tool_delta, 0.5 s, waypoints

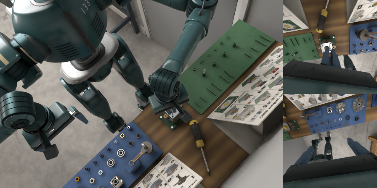R -333 590 162, 0 100 0, -74 0 -67, 110. L -49 738 269, 0 100 1, -94 0 -34, 7. Base. Camera 888, -18 89 41, 98 20 0

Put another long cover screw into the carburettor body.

R500500500 L499501508500500500493 B500500500
